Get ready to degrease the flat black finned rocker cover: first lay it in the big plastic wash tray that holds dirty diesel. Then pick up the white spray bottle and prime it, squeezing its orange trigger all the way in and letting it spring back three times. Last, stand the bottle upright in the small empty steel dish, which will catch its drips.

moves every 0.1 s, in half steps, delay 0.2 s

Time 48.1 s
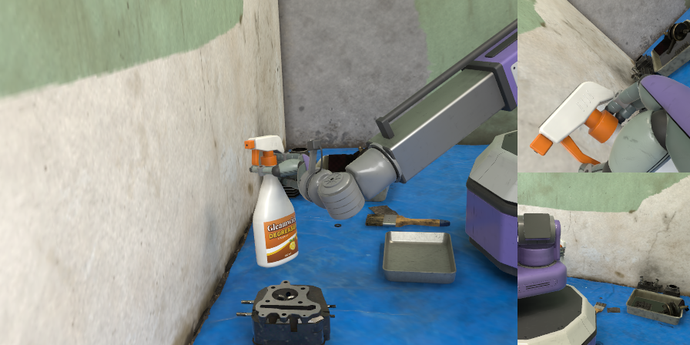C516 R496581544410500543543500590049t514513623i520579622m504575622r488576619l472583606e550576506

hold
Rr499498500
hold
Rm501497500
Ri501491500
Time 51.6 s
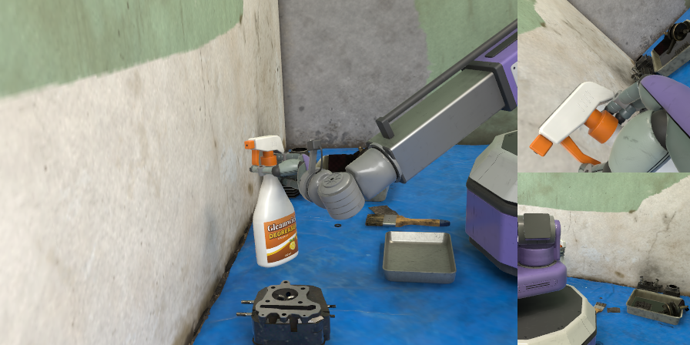C516 R496581544410500543543500590048t515513623i520579623m504574622r488576619l472583606e550576506

Rr500498499
hold
Rt504514499r499499499
hold
Rm500498500
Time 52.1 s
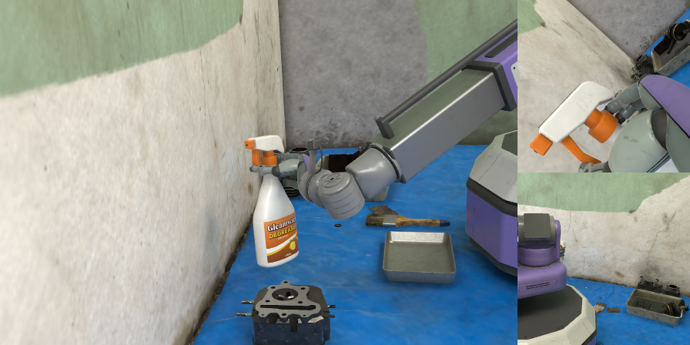C516 R496581544410500543543500590048t515514623i520579623m504575622r488576619l472583606e550576506

hold
hold
hold
Rt504513498
Ri500492500
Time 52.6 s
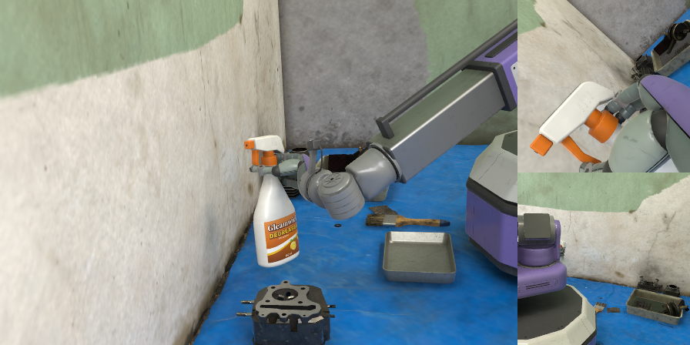C516 R496581544410500543543500590048t514514623i520579623m503575622r487576619l472583606e550576506

hold
Rt504512498
Rr501498499
hold
Rt505513499m500498499
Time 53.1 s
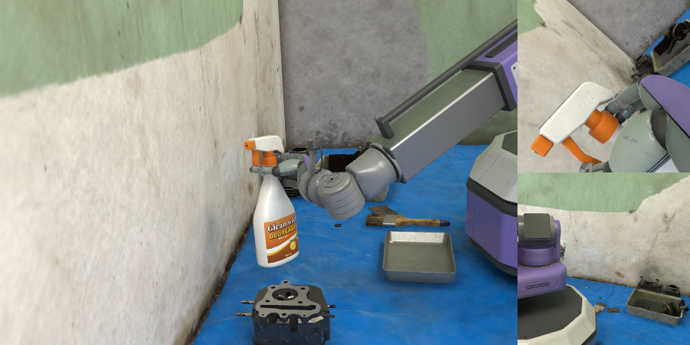C516 R496581544410500543543500590048t513514623i520579623m503575622r487576619l472583606e550576506

Ri501491499
R500504500500500500500m500498499r500499500
hold
hold
hold
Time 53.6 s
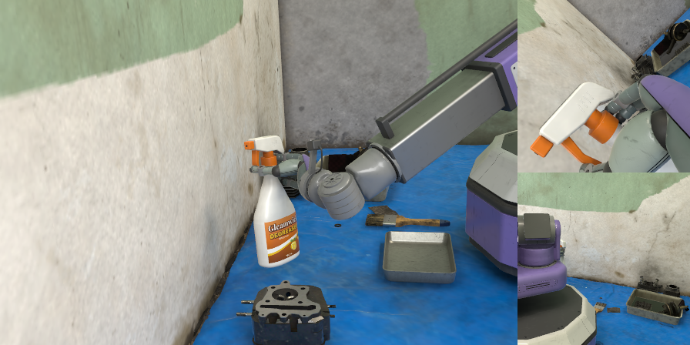C516 R497581544410499543543500590048t514513623i520579623m503575622r488576618l472583606e550576506

Rt505514498i501489499m501495499r500495500l500497501
Rt505512499i501492500m501498500r500499500l500501500
Ri501493500m500499500
Ri501494500r500501500
hold
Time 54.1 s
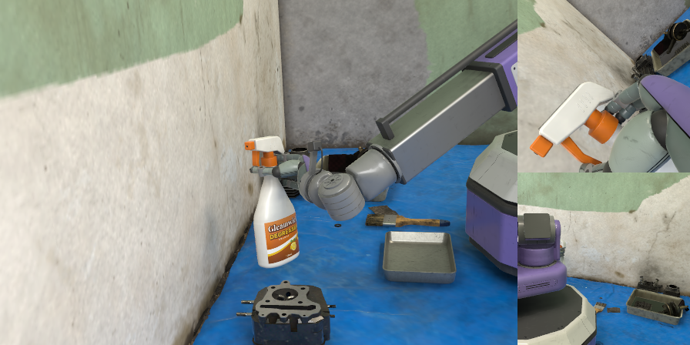C516 R497581544410499543543500590048t514513623i520579623m504574622r487576619l472583606e550576506

Rm500499500
Rt505512499
Ri500494500
Rm500499499r499500500
hold
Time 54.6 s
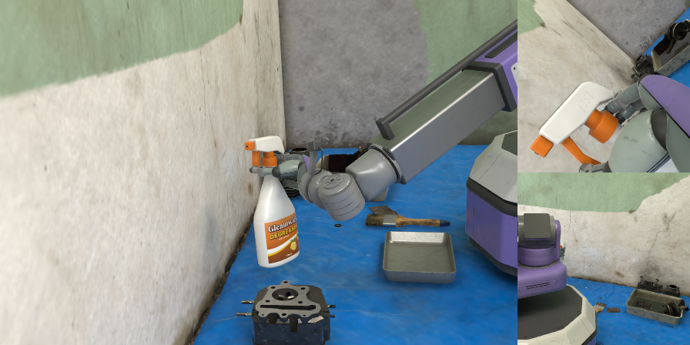C516 R497581544410499543543500590050t514513623i520580623m503575622r487577619l472584606e550576506

Rm500499499
hold
Rm501499500r501500500
hold
hold
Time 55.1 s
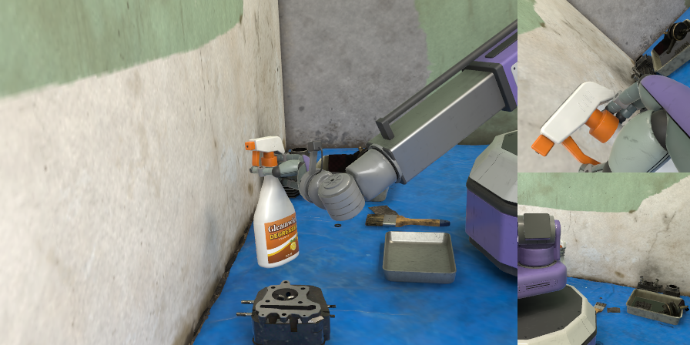C516 R497581544410499543543500590051t514512623i520581623m503576622r487578619l472584606e550576506

Rr500499500
Ri501493499
hold
Rt505512498
Ri501492500
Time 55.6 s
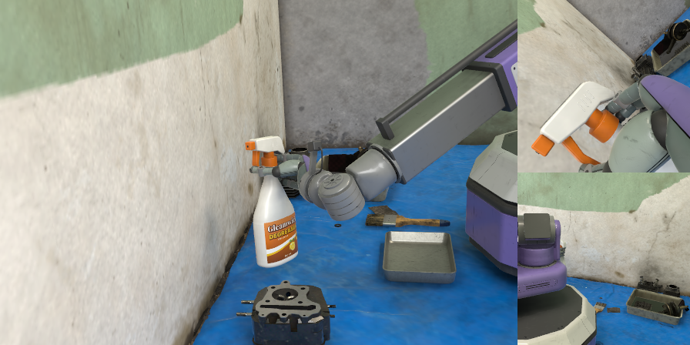C516 R497581544410499543543500590051t514513623i520581623m504577622r487578619l472584606e550576506

Rm500498499r500498500
hold
Rm499497500
Ri501492500
Rt504513499
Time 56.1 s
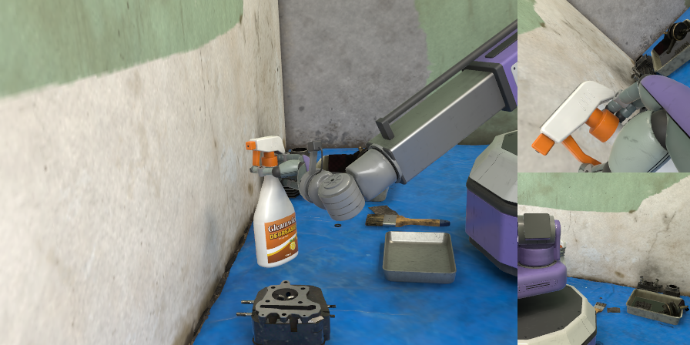C516 R497581544410499543543500590051t514513623i520581623m504576622r487578619l472584606e550576506

hold
hold
hold
hold
Rm501498499
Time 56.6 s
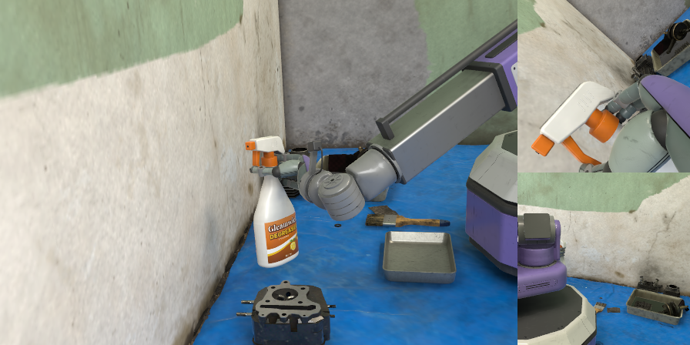C516 R497581544410499543543500590050t514513623i520580623m503576622r487577619l472584606e550576506

Rt505514498r500498499
hold
Ri501492500
hold
Rr500499500
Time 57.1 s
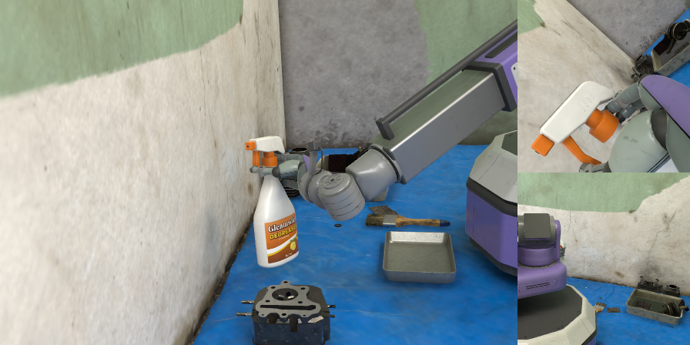C516 R497581544410499543543500590049t514513623i520580623m504576622r487577618l472584606e550576506

Rt505513499
Rm500499500
hold
hold
hold
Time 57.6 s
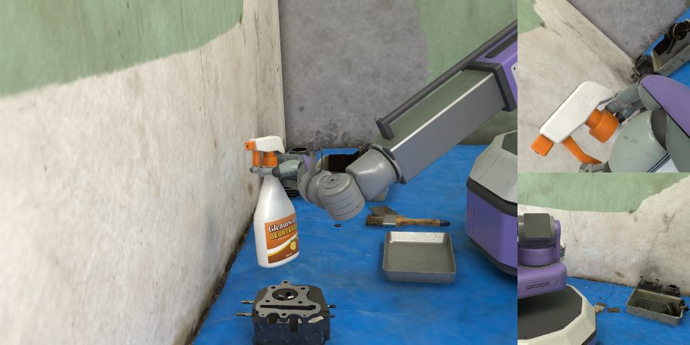C516 R497581544410499543543500590050t514513623i520580623m504576622r487577618l472584606e550576506

hold
hold
hold
Rr500499501
hold
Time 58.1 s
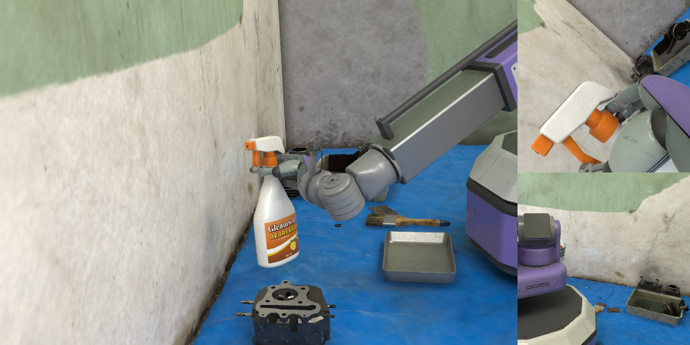C516 R497581544410499543543500590050t514513623i520580623m504576622r487577618l472584606e550576506

hold
hold
Rm499498499
Rr500499499
Rt505513498i500492499
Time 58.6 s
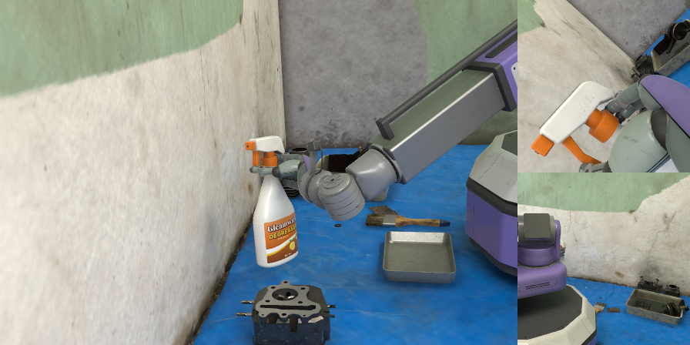C516 R497581544410499543543500590050t514513623i520580623m504576622r487578619l472584606e550576506

hold
hold
Rm501498500
Rt505512499i501492500m501498500
Rr501498500
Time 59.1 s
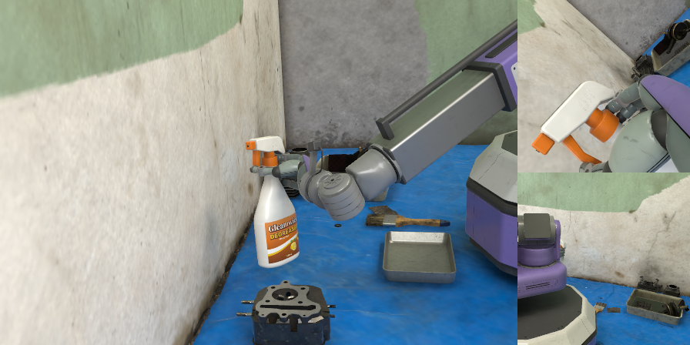C516 R497581544410499543543500590049t514514623i520581622m503576622r487578619l472584606e550576506

hold
Ri501491500
hold
hold
hold
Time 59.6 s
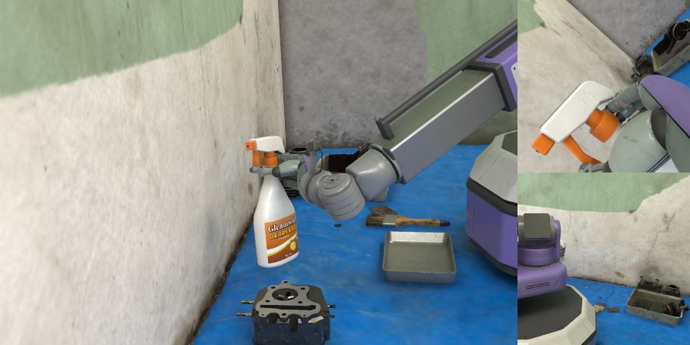C516 R497581544410499543543500590050t514513623i520580623m504576622r488577619l472584606e550576506

Rr500499500
hold
Rr499499499
Rt504513498
hold
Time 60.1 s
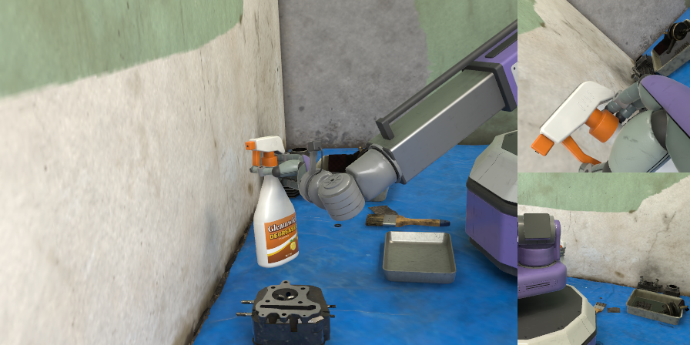C516 R497581544410499543543500590050t514513623i520580623m504576622r488577619l472584606e550576506

hold
Rr500498500
hold
Rr500498501
hold
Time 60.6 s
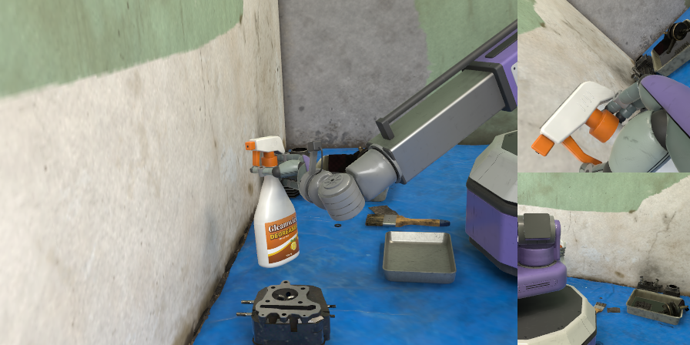C516 R497581544410499543543500590049t514513623i520580623m504576622r487577618l472584606e550576506

Rt505512499
hold
Rt505513499r501499500
hold
hold
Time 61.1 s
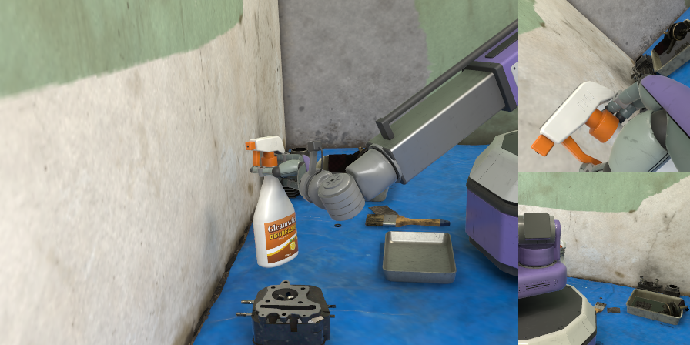C516 R497581544410499543543500590050t514513623i520580623m504576622r487577619l472584606e550576506

Rr500499499
hold
hold
hold
hold
